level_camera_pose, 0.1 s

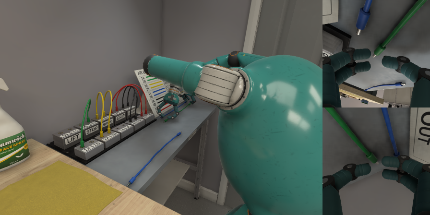R 216 386 1260, 21 85 48, -63 -25 73, 16, tips 0 -17 130, 12 16 131, -12 16 130. L 36 389 936, -27 87 -42, 96 24 -11, 16, tips 0 17 130, 12 -16 131, -12 -16 131. Base. Camera 1262, 1 33 94, 100 -3 0
R554597565521585548437475573016t500500500i500500500m500500500 L509597484473587458596524489016t500500500i500500500m500500500 B500500500

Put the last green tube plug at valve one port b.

R555600564521585548437475573016i500500501m500501500 L510600484473587458596524489016
